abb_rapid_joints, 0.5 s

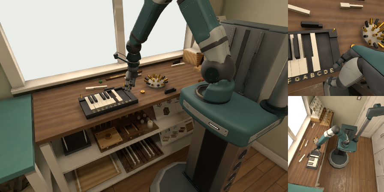R joints 70 27 120 29 71, 240 -395 104, 49 32 -81, -61 -54 -58, 17, tips 15 24 124, 15 70 126, 7 43 74. Torso joints 648. Base. Camera 573 353 574, -43 -73 -54, -86 50 0
MoveAbsJ [70.4,27.2,119.9,28.6,70.6], vmax, fine, tool0;
g_MoveTo 17.2;
Set_thumb [15.1,24.2,124.5];
Set_index [15.2,69.5,125.9];
Set_middle [6.5,43.3,74.5];
Set_torso [647.6];
Set_base [0.0,0.0,0.0];

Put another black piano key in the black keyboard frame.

MoveAbsJ [80.8,28.1,119.0,40.9,95.6], vmax, fine, tool0;
g_MoveTo 17.4;
Set_thumb [15.2,23.9,124.5];
Set_index [15.1,69.7,125.9];
Set_base [-0.3,0.0,0.0];
